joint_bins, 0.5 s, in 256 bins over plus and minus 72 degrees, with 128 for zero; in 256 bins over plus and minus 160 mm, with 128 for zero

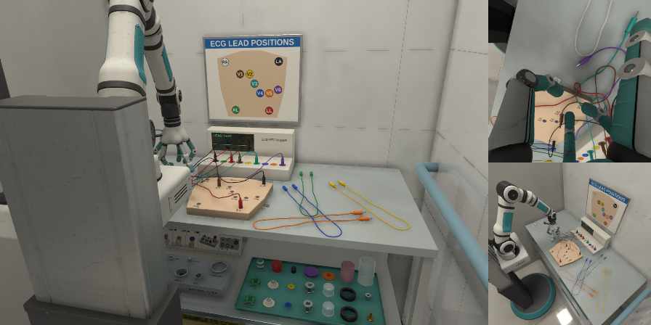R joints -12 23 120 -1 37 37, 500 89 130, 0 -2 -100, 92 -40 1, 40, tips 0 -29 132, 113 -37 129, 16 22 132, -17 23 133, -113 -37 129. Torso joints 753. Base. Camera -583 -430 570, 91 22 -35, 23 -97 -3

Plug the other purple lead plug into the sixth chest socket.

123 148 122 129 114 137 65 128 128 128 128 128 128 128 128 128 128 128 128 128 128 128 128 128 128 128
